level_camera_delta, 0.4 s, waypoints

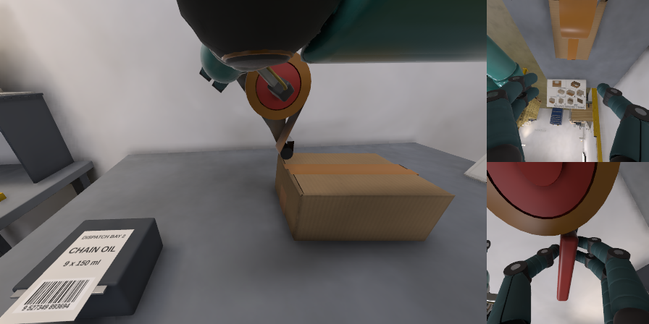R -21 -34 327, -11 4 99, -63 77 -10, 16, tips 0 -18 145, 12 17 146, -12 14 146. L 105 -130 329, 57 82 -6, 1 7 100, 86, tips 0 52 145, 12 -51 146, -12 -51 146. Base. Head 0 26. Camera 1072, 0 44 90, 100 0 0

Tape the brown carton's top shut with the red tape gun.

R610479500503506533485t500518493i500478490m500483492 L501500500500500500501t500500500i500500500m500500500 B500500500
